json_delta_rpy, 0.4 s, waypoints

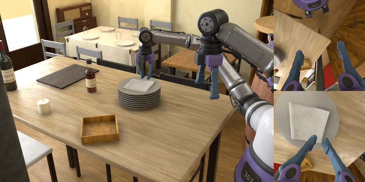R 467 -532 159, -1 0 -100, -79 62 0, 17. L 377 -13 322, 0 0 -100, 0 100 0, 100. Camera 738 740 711, -15 -88 -44, -98 19 -3

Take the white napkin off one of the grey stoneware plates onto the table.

{"right": {"position": {"x": 4.7, "y": -1.5, "z": -3.1}, "rotation": {"roll": -0.2, "pitch": -0.4, "yaw": 2.0}}, "left": {"position": {"x": -0.6, "y": 0.2, "z": 0.2}}}
